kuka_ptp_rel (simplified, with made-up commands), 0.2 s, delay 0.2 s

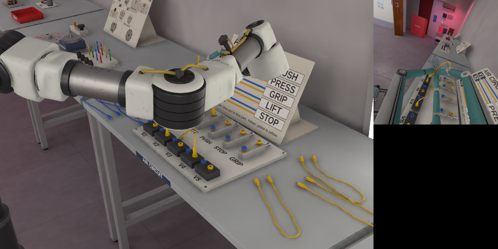R joints 9 83 -7 87 151 -68 22, 536 -411 339, 41 85 -33, 85 -48 -19, 3, tips 0 -11 197, 4 6 197, -4 6 197. Torso joints 519. Base. Camera -690 -1006 902, 77 41 -48, 43 -90 -7

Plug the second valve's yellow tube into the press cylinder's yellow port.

PTP_REL {A1 1.40, A2 -5.55, A3 -1.48, A4 3.69, A5 -6.92, A6 10.91, A7 3.19}
GRIP(33.2)
SET_thumb({thumb_x 0.0, thumb_y 3.1, thumb_z -2.0})
SET_index({index_x -3.0, index_y -2.0, index_z -3.0})
SET_middle({middle_x 4.0, middle_y -2.0, middle_z -3.0})
